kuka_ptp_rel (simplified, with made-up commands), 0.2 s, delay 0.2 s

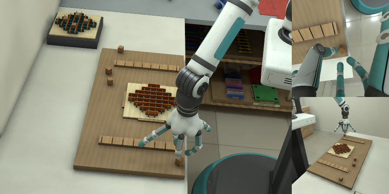R joints -56 41 101 -1 38 -69, 362 452 93, 1 -1 -100, -59 81 -1, 33, tips 0 -24 146, 113 -37 129, 15 20 146, -14 20 146, -113 -37 129. Torso joints 710. Camera 292 1443 1068, 15 -77 -63, -97 -25 7

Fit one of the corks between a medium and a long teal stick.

PTP_REL {A1 -0.07, A2 0.09, A3 -0.06, A4 0.00, A5 -0.03, A6 0.07}
GRIP(32.8)
